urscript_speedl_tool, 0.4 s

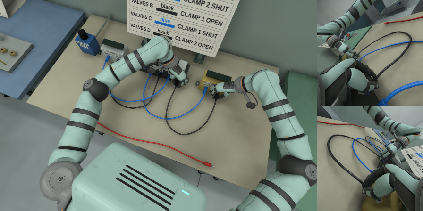R 257 642 296, -1 100 -1, -93 0 37, 8, tips 12 27 104, 20 47 105, 6 48 105. L 84 642 360, 0 100 0, -88 0 47, 9, tips 13 -27 105, 20 -48 106, 5 -47 106. Base. Camera 687, 0 93 37, 100 0 0

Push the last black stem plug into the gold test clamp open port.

speedl(in_tool([0.014, 0.001, 0.001, 0.00, 0.00, 0.00]), a=5) # right
rq_move(255) # right
set_thumb([0.000, 0.000, 0.000]) # right
set_index([0.000, 0.000, 0.000]) # right
set_middle([0.000, 0.000, 0.000]) # right
speedl(in_tool([-0.010, 0.003, 0.000, 0.00, 0.00, 0.00]), a=5) # left
rq_move(255) # left
set_thumb([0.000, 0.011, 0.005]) # left
set_index([0.000, -0.002, 0.002]) # left
set_middle([0.000, -0.005, 0.002]) # left
set_base([0.000, 0.000, 0.000])
